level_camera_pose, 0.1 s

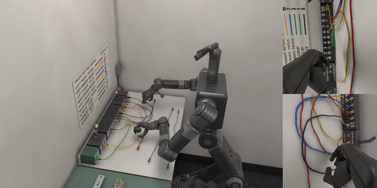R 38 1240 1881, 1 87 50, -89 24 -39, 8, tips 18 30 106, 18 64 108, 6 43 74, -10 40 66, -21 39 59. L -54 1242 1451, -68 59 -44, 65 19 -74, 8, tips 18 -30 107, 18 -64 108, 6 -43 74, -10 -40 66, -22 -39 59. Base. Camera 1296, -1 53 85, 100 1 0
R510810720501587550411524461008t500500500i500500500m500500500r500500500l500500500 L487811613432559456565519426008t500500500i500500500m500500500r500500500l500500500 B500500500

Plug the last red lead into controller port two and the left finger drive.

R513811726502583555405520474008 L487811608442565450574516435008t500499501i500501500
